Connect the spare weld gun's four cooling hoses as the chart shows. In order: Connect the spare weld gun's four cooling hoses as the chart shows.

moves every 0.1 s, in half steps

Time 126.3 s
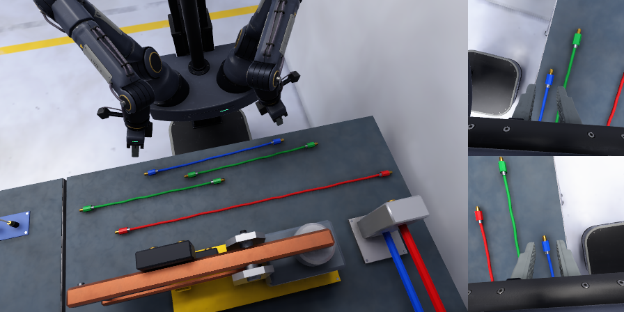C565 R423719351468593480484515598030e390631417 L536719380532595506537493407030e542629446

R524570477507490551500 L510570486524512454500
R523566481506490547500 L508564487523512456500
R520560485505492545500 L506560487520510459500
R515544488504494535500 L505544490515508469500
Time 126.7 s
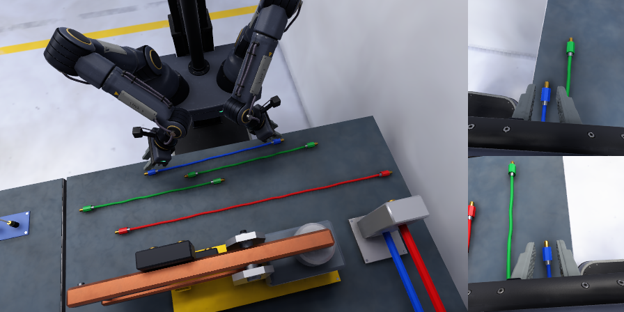C565 R427733346440578482475503597030e400642383 L537733376560578516528498404030e530633420

R513530494504496524500 L503530497510506480500
R506514498502498512500 L503514501505502490500
hold
hold
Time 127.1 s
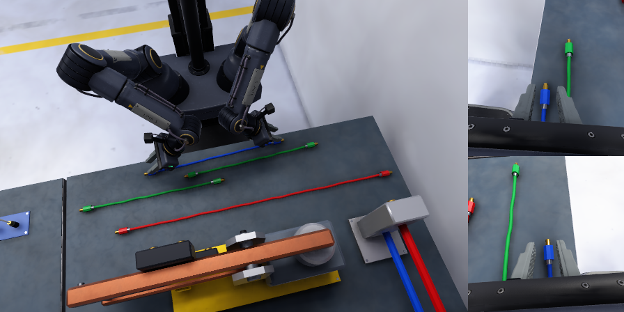C565 R429736345434573482473500596030e407647375 L538736376566573518527500404030e525636412

hold
hold
hold
R499498503
L499498503
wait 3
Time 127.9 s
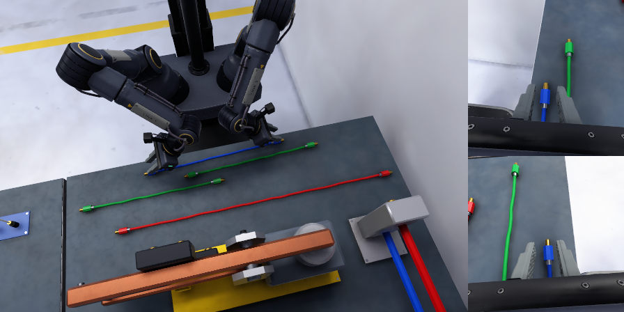C565 R428736346434573482473500596030e407647376 L538736376566573518527500404030e525636413

R499512504 L500512500
R499528504 L498528501
R499542503 L498542501
R499550503 L500550500
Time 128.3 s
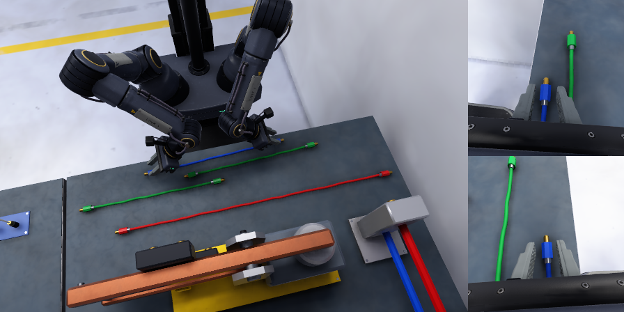C565 R428743346434573482473500596030e408649373 L537743376566573518527500404030e524638409

R499542504 L501542502
R499528504 L499530503
R501514504 L499514503500500500500
R501504502
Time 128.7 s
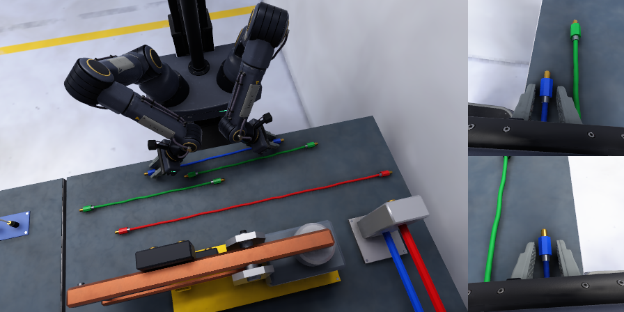C565 R428749346434573482473500596030e410653369 L537748376566573518527500404030e522641404

hold
R498498501499500498470 L501498502500500500470
hold
R501498502500500500500
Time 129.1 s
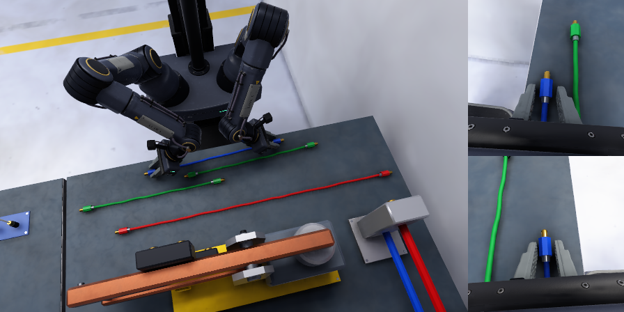C565 R428748346435573482473500596018e410653369 L537748376566573519527500404030e522641404

hold
hold
hold
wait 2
R510484499500494500500 L503484497500508500500
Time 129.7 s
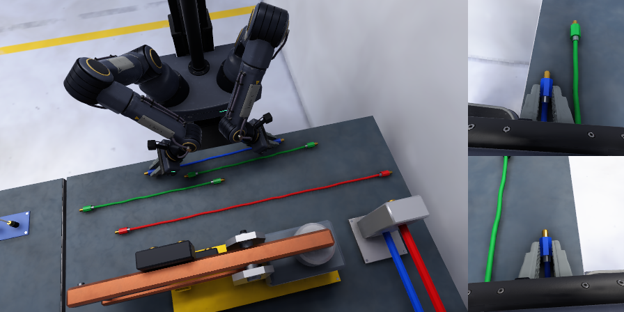C565 R428748346434573482473500596016e410653369 L537748376566573519527500404016e522641404

R525470491500486500500 L512470487500516500500
R552466480500476500500 L535468473498526501500
R582470467500466500500 L560472458498536501500
R604476457500460500500e546512486 L577478448500542500500
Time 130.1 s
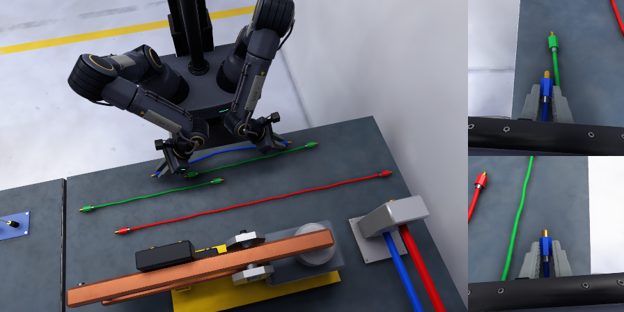C565 R438742341438573471457500590016e415651370 L545742370568573506508500400016e526638410

R609482456500458500500e550520480 L587482444500544500500
R611486455499458498500e554520483 L586486443498544501500
R616488455497458499500e557520487 L583488441498544501500
R619488459497460499500e559524488 L580488443500544500500
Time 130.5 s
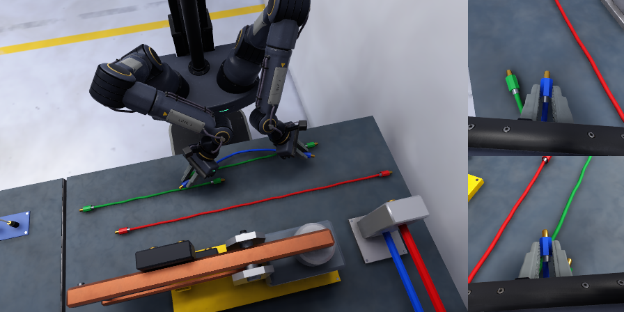C565 R463739331450573453431500573016e426655367 L563740357566573484476500403016e536636415

R618488461500460500500e556524491 L576488444500542500500
R620488460500460500500e557526493 L575488446498542501500
R620490462499460498500e556526495 L571488448498544501500
R618490467499460498500e554526498 L565488450497542499500
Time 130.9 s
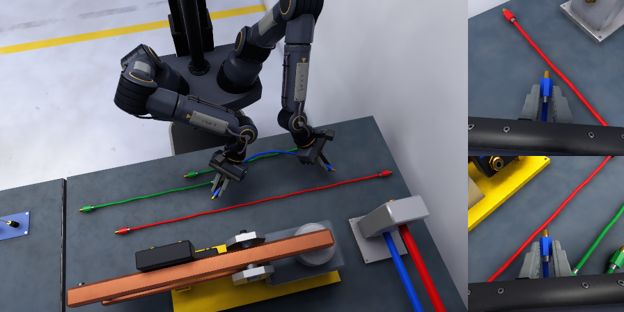C565 R486737324463573443415499553016e439661365 L578738346559573466450500413016e544637420

R615490471499460498500e552526499 L562488453497540499500
R610490474499464498500e549528500 L555490458500538500500
R604490476499466498500e547528503 L551492459500538500500
R595492480499468498500e544528504 L544492463500534500500
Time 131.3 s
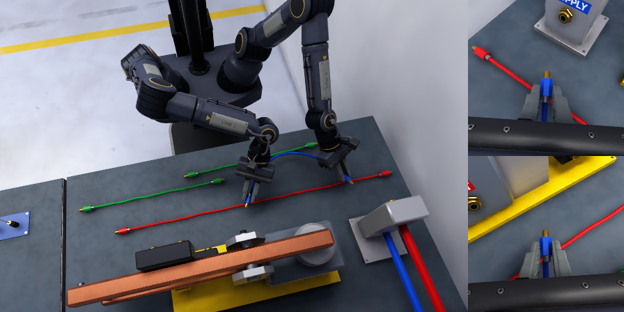C565 R514735316483574434403499525016e450667366 L592736335545573449424500435016e551639421

R589492482499470498500e539528503 L539490467498532501500
R583492482497470499500 L536490469498530501500
R576492482497470499500 L534492471500530500500
R569494485499472498500 L529494473500530500500
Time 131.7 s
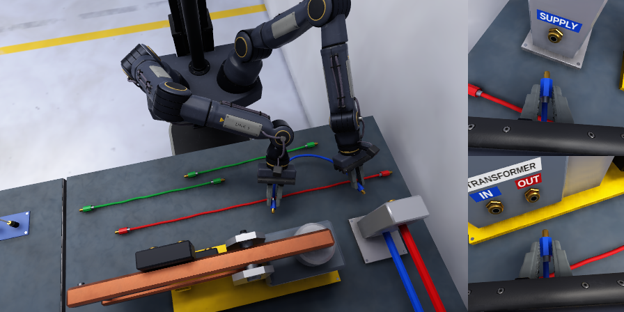C565 R533734312498573432400500503016e459672367 L601735328532574440412500453016e565646425

R562496485499474498500 L525494474499528498500
R554496483500476500500 L521496476499526498500
R545498482500478500500 L517496477500526500500
R526500484499482498500 L510498480500522500500
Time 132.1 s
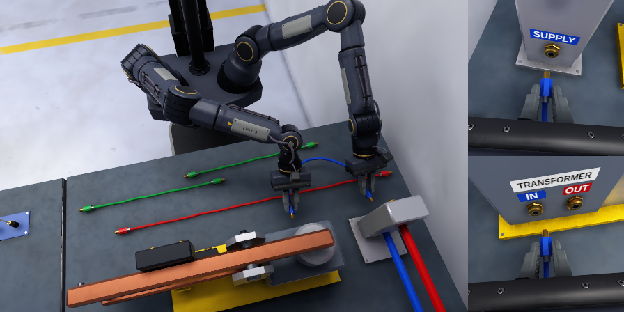C565 R545734308510573433401499485016e464677368 L607734322519574435404500471016e579657430

R511500488499486498500 L503500484497516499500
R501498491499492498500
L497498499
hold
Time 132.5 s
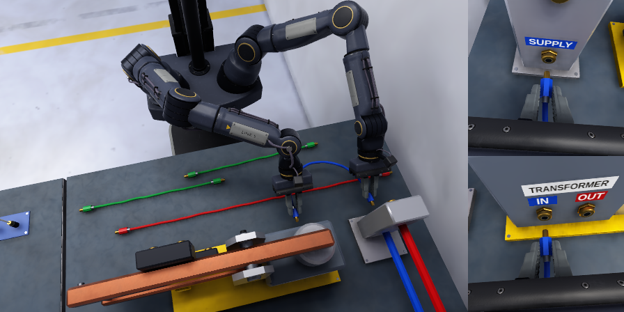C565 R547734306515573433402500478016e463678367 L607735320515573433402500478016e583661430

hold
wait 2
L496496501
R496498501 L494496502
hold
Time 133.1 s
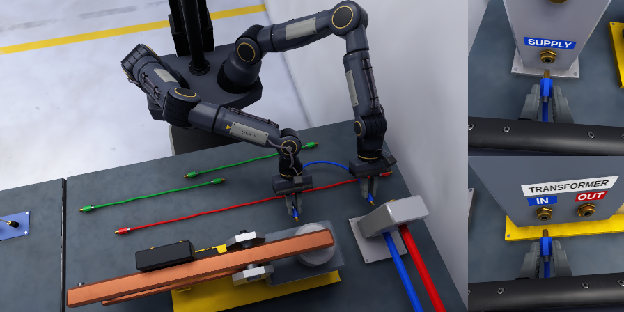C565 R547734306515573433402500478016e463678367 L607735320515573433402500478016e582661430

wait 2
L498496501
R497496499500498500500 L499494498
R499494496 L500492494
R499492492 L499492492
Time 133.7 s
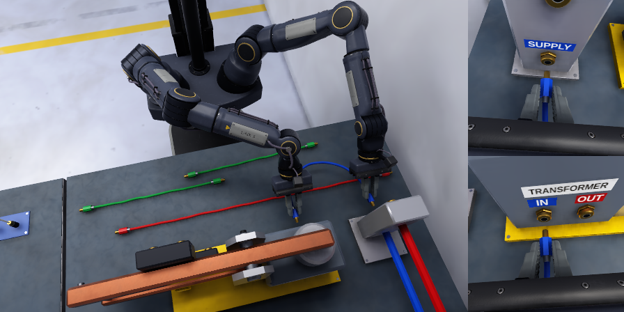C565 R547734306515573433403500478016e463678367 L607734319515573433402500478016e582661430

R500494494 L500492494
R500494494 L500494494
R499494492 L501494491
R499496492 L500496489
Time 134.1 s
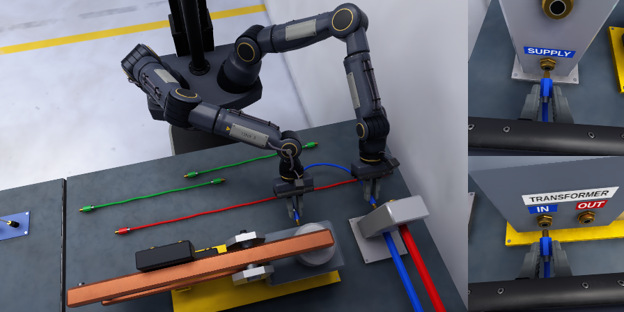C565 R547733304515573434403500478016e464679367 L608733317515573433402500478016e582662428

R499498492 L499496490
R499498492 L499496492
R499498492 L500496494
R500498489 L500498489
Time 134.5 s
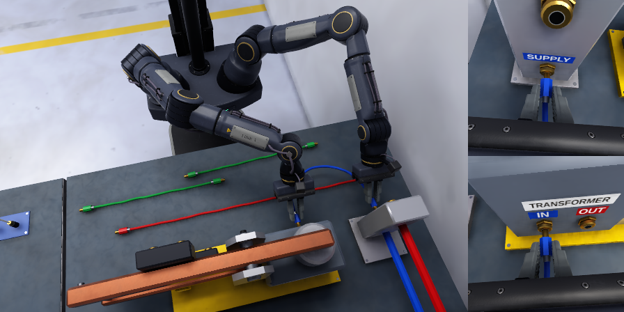C565 R548733301516573434403500477016e465681367 L608733315515573433402500478016e583663426

R500498489 L502498487
R500498489 L502498487
R500498487497498499500 L502498487
R501498485 L502500482497500499500
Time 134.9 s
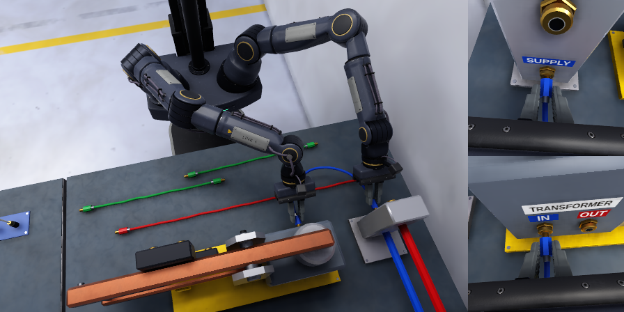C565 R548733300515573434403500477016e466682367 L608733314515574434402500478016e583665425

R502498480496500499500 L504500480495500498500
R502498482496500499500 L505500477493500498500
R503498478495498498500 L504500475
R504498475 L504500475
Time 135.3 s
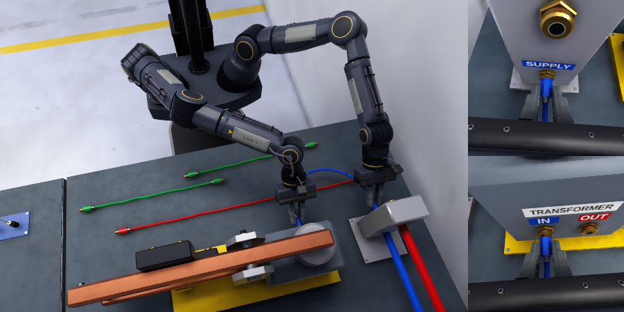C565 R548733299515573434403499477016e468684368 L609733313515573433402500479016e583666424

R505498471 L505500473
R501502496500500500500 L501502496500500500500
R499500503497500499500 L499500496497500499500
hold
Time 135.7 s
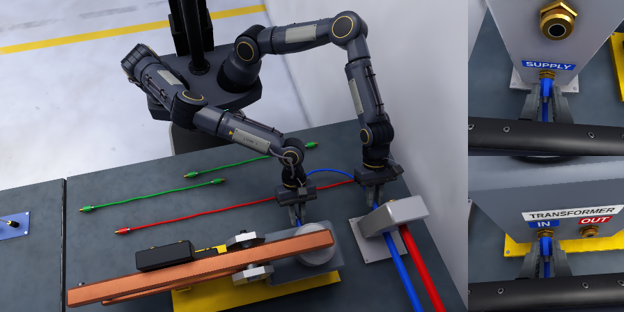C565 R549733298515573433403499477016e468683367 L609733313514573434402500479016e583665424

L499500492
hold
hold
R496498506499500498500 L496498501493500498500
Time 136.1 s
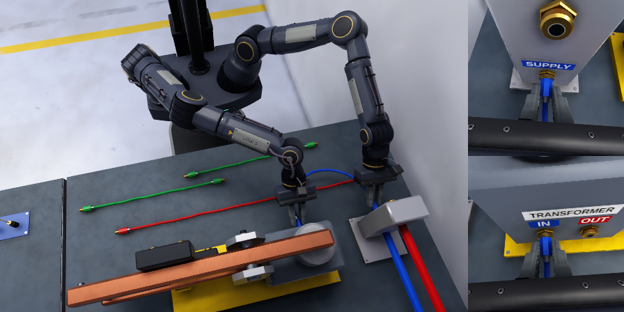C565 R549733298516572433403500477016e467683367 L609733313515573433402500479016e583666424

R493496511501500497500 L493498511
R492496513
hold
hold
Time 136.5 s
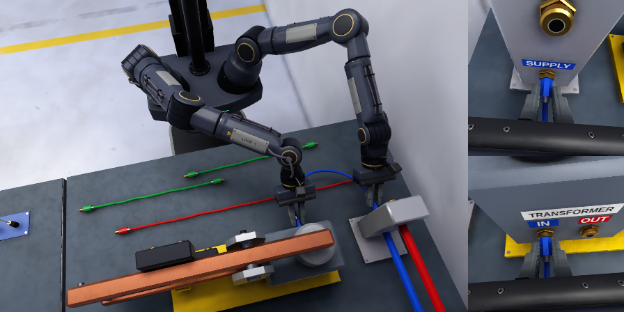C565 R548733298517572433403501477016e465681367 L609733313515571431402500478016e583664426

R494496506501502502514 L493496505501500502514
R495496504 L494496502
R494496502500500500500 L496496501500500500500
hold
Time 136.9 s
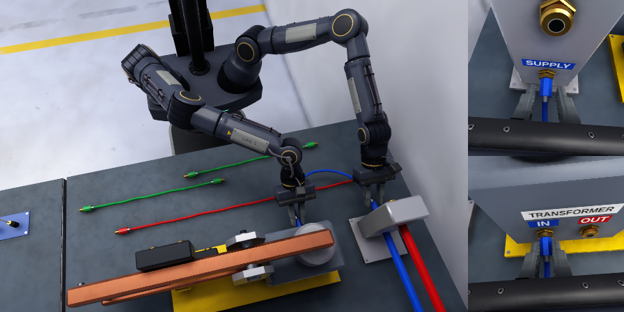C565 R548733298517572433403501477022e466682367 L609733313515571431402500478030e583664425

R495496504 L496498501
hold
hold
hold
hold
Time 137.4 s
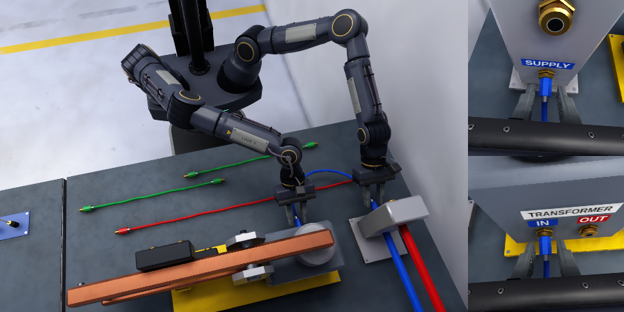C565 R548733298517572433403501477030e466682367 L608733313515571431402500478030e583664425

hold
hold
L499496503
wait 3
R495484510500506500500 L496484512500494500500
R488470521500514500500 L495470523500486500500
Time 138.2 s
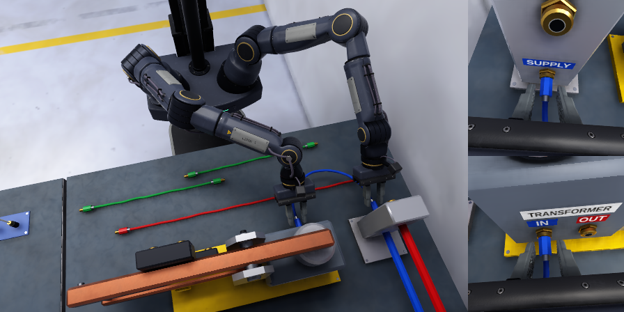C565 R548732299515572432402501479030e466681367 L609732314516571432403500476030e582663426

R471462531501522502500 L490460533502478499500
R453462535503530501500 L487460541502468499500
R436472535504536499500 L482468546502462499500
R425486535504538499500 L479478550502460499500
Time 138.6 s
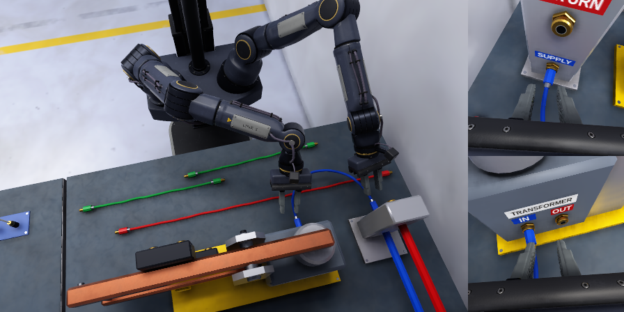C565 R539725306501573432400501500030e464673370 L606724322531572438410500456030e569648427

R416498531503540501500e473476495 L477488548503458501500
R407506532504542501500e470480492 L473496552501454502500e442464493
R400510535504544501500e463478492 L470502553500452500500
R399514537504546499500 L467504556500452500500
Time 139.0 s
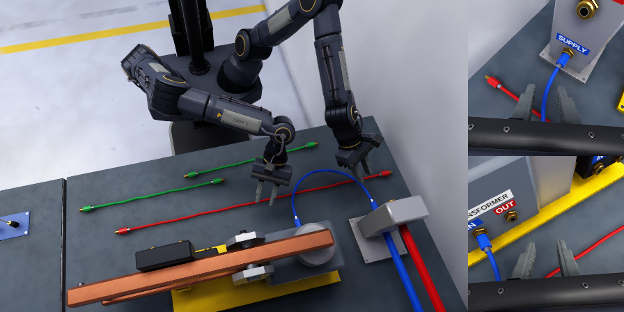C565 R520726313480575437405501530030e456667369 L601724333549572451430500429030e555639426

R399516539504546499500 L463504557501452502500
R399516544504546499500 L460504563503452501500
R400516548504546499500 L457504564503452501500
R401516549504548499500e459486491 L451506566501450502500
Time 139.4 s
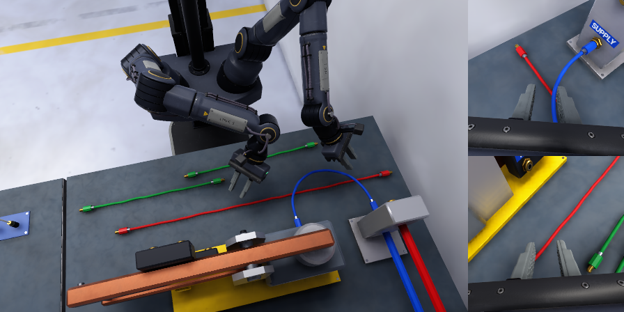C565 R499729322462576448420501560030e448661368 L593724345562573471458500409030e549636426

R404516553504548499500e456490490 L445510568501450502500
R408516553506546498500 L443512567501450502500
R411518554505546496500 L438516566501450502500
R413516556503546497500 L434522567503452501500
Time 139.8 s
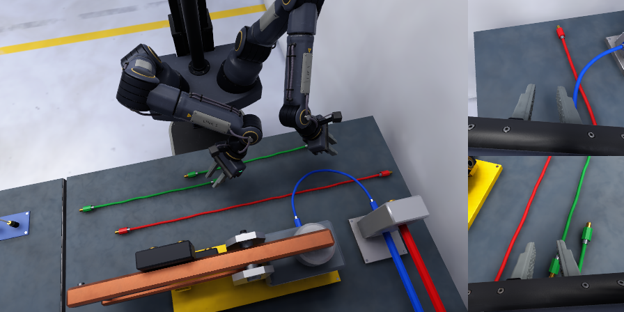C565 R479733333448578466446501584030e438658367 L581727360568573496494499400030e544635424

R427514551504542499500 L440528559503458503500
R438512547504538499500e474478511 L444536553501462504500
R455510535501528497500e484480514 L457534540501470502500
R469506526501518497500 L468528530501480502500
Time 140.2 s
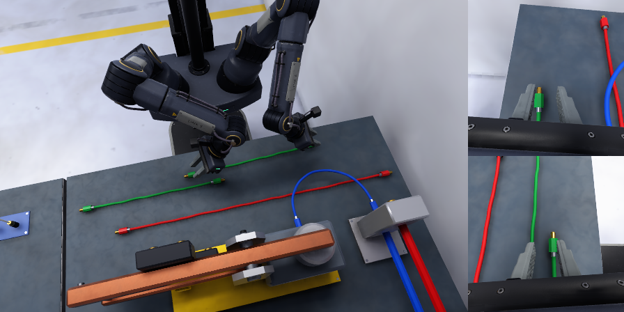C565 R466736342442580481470501595030e431653369 L570734371566574515522500402030e540636418

R485502512502510499500 L484516514501490502500
hold
R499500503
R499500503
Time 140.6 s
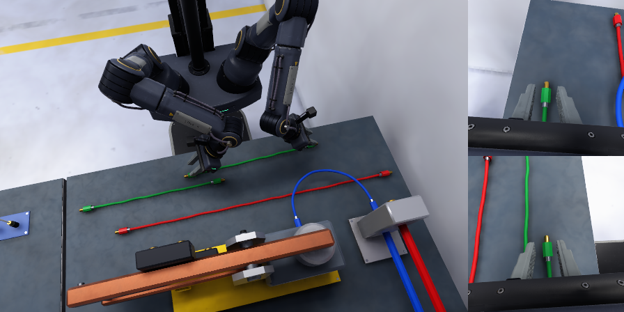C565 R464736344442580485474500597030e430653369 L568736372565574518526501403030e540637417

hold
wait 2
R501500502 L498500501
hold
hold
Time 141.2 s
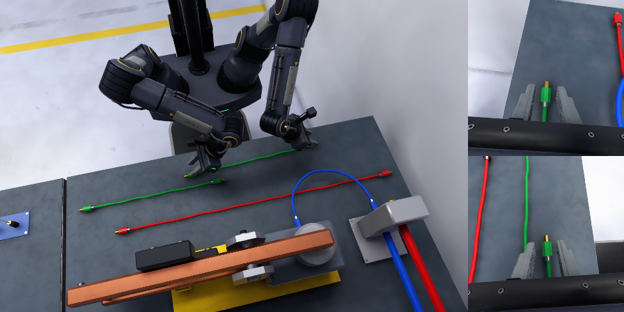C565 R464736344442580485474500597030e430653369 L568736372564574518526501403030e540637416

hold
R498512501 L501512502
R496526501500498500500 L501528502
R496542501 L500542500497500499500
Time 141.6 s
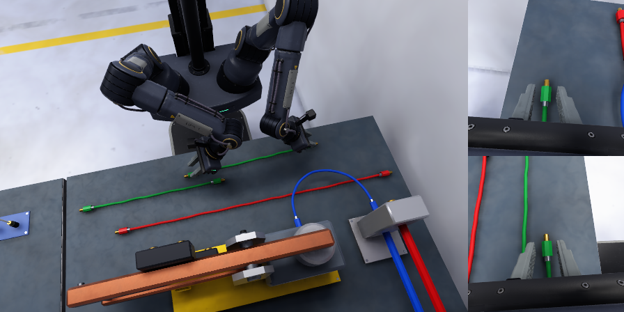C565 R464740344442580484473500596030e431654368 L568740372564574518526500404030e540638414

R496550501 L500548500
R496542501 L500542500
R499526503 L499528503
R499512503 L499512503
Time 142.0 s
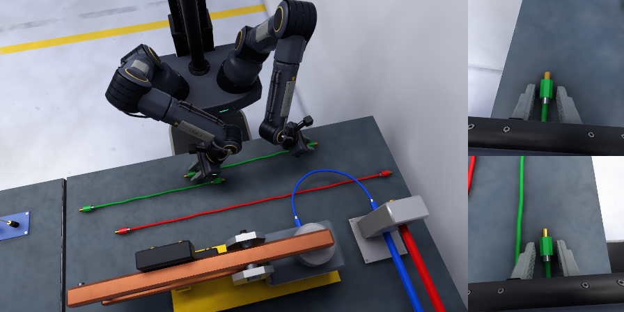C565 R463748344442580484473500596030e433658366 L568749372565574517526500403030e539642408

hold
hold
R499498503499500498470 L499498503500498500470
hold
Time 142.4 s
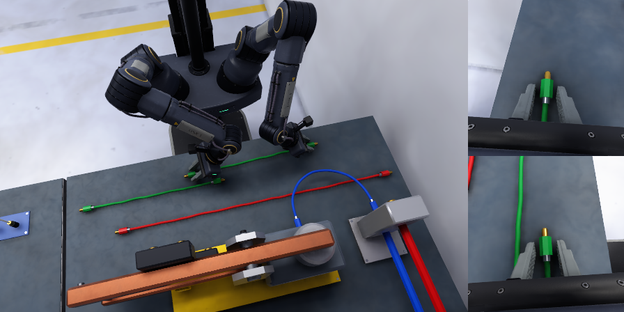C565 R463749344442580484473500596030e433658366 L568749372565574518527500404030e539642408

L498498501500500500500
hold
hold
hold
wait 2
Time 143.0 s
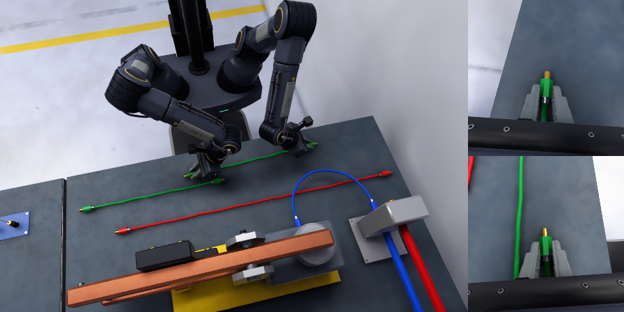C565 R463749344442580484473500596016e433658366 L568749372565574518527500404016e539642408

R503484497500494500500e496498499 L496482495500508500500
R505470490500484500500e491492503 L491464486500516500500
R505466473500474500500 L484454467500526500500
R506470456500464500500 L478450444500538500500
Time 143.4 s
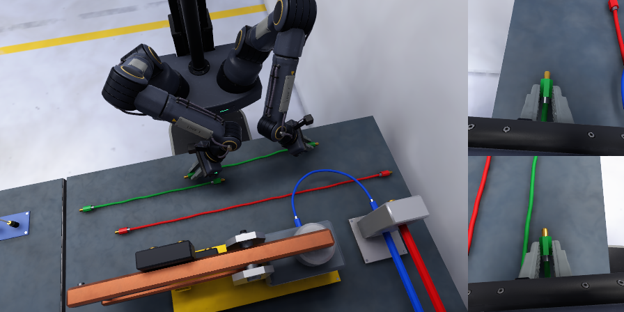C565 R464745342443580479466500594016e431656367 L567744370566574512519500402016e538639412

R507474440499456498500 L473448423500548500500e502488523
R508480432499452498500 L469450416498552501500e504492518
R509482429498450501500 L466454414498552501500
R510484431498450501500 L461458412500552500500
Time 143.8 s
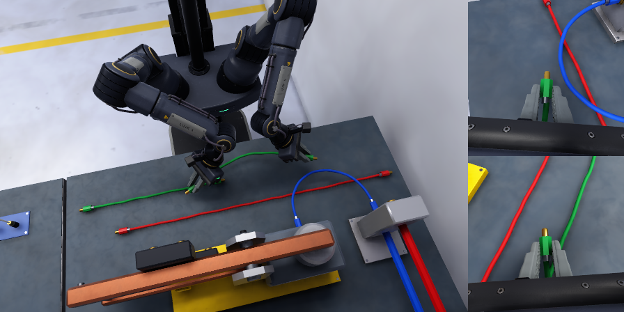C565 R466739326455580460433500574016e426654368 L560732350565574485478500402016e539637416

R513486434499450498500 L455468414500552500500
R516486435499450498500e465502495 L451474415498554501500
R518486441500450500500e465506495 L449478420498552501500
R518484443500450500500e467504497 L447484421500552500500
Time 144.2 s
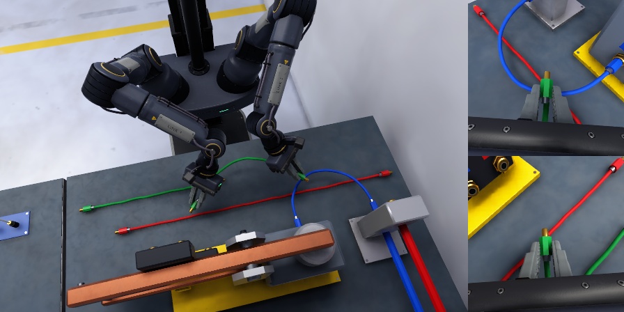C565 R469737312473580447410500544016e419654367 L550726332555574461442500418016e539637415

R520484447497450499500e467504497 L441488423500552500500
R523486450497450499500 L441492427498552501500
R523488452500450500500 L440502432498552501500
R522488454500452500500 L443510435498552501500
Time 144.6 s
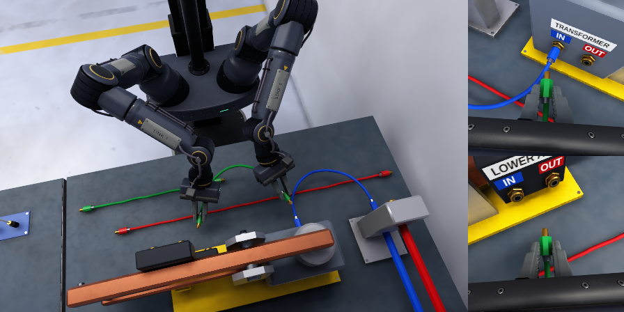C565 R474734300495580440400500508016e412655366 L537725315535574443415500447016e539640411

R520492459499458498500 L457524443500546500500
R517498464499462498500 L468536452501542502500
R512500475500472500500 L482540468499528503500
R507500485500484500500 L496534482498516501500
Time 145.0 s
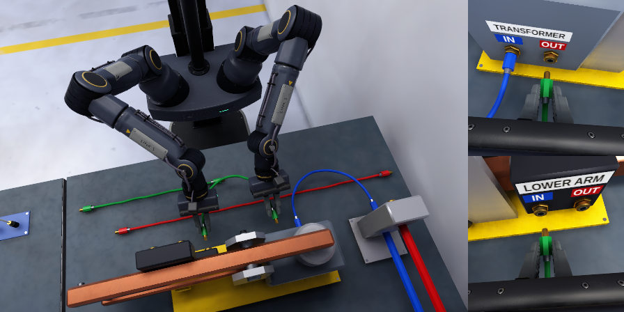C565 R478734292512580441402500480016e408659364 L530732304517574435403500475016e542646404

R502498495 L501518496500508500500
hold
hold
L501500502
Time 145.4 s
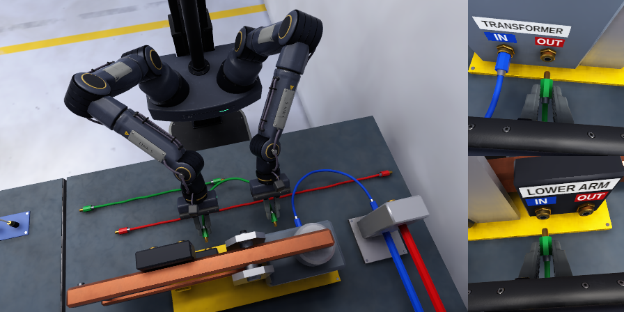C565 R478734291514580441402500478016e407660364 L530735303514574435402500478016e543647403

hold
R501500504
R501498504500498500500
R501498504
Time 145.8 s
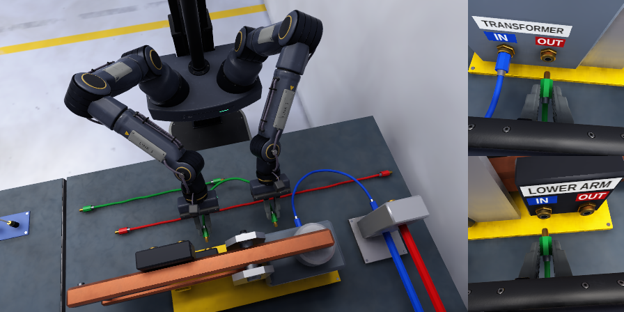C565 R478734291514580442403500477016e407660364 L530735303514574435402500478016e543647403

hold
hold
R500498500 L500496500
R501498496 L501494497
R502498493500502500500 L502494493
